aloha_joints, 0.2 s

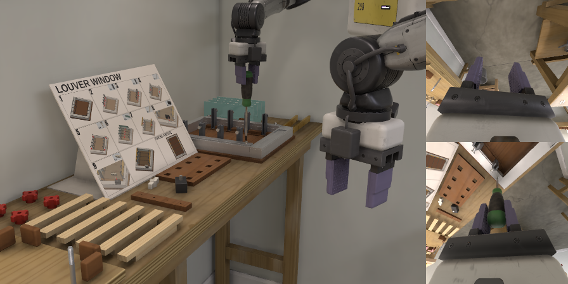R joints 36 84 -60 140 68 -79 -55, 291 -351 236, 1 0 -100, -92 -38 -1, 29. L joints 32 92 -67 137 64 -66 86, 266 401 200, 0 1 -100, -58 82 0, 52. Torso joints 589. Base. Camera 527 1003 453, -10 -95 -28, -99 10 0
[0.558, 1.597, -1.162, 2.388, 1.113, -1.157, 1.509, 0.55, 0.636, 1.458, -1.049, 2.447, 1.189, -1.380, -0.964, 0.31, 0.589, 0.000, 0.000, 0.000]

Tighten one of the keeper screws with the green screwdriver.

[0.558, 1.597, -1.162, 2.388, 1.112, -1.158, 1.509, 0.55, 0.634, 1.462, -1.049, 2.445, 1.191, -1.375, -0.977, 0.00, 0.589, 0.000, 0.000, 0.000]
